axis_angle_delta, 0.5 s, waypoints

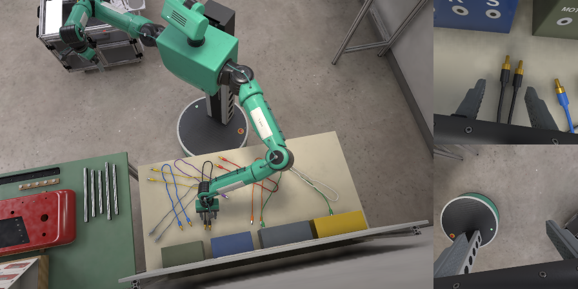R 347 -434 375, 0 0 -100, 0 -100 0, 110. L 639 415 60, 37 26 -89, 59 -81 1, 56. Base. Camera 729 568 1546, -28 -21 -94, -53 84 -3

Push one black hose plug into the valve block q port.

right position: 0.0 0.0 0.0; rotation: -0.27 -0.96 -0.06 0.1
left position: 0.4 1.3 -0.9; rotation: -0.98 -0.19 0.01 10.7; gripper: 2.0
base: 0.0 0.0 0.0
